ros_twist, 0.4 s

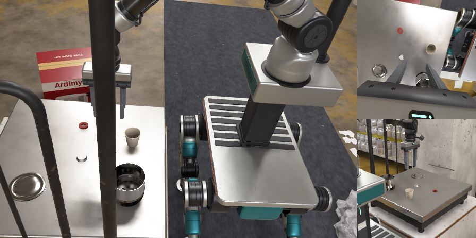R 122 -540 335, 0 1 -100, 0 100 1, 65. Camera 876 -440 1025, -73 11 -67, 4 99 12

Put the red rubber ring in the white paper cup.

twist: {linear: {x: -0.151, y: -0.135, z: -0.131}, angular: {x: 0.00, y: 0.00, z: 0.00}}
gripper: {position: 0.050}
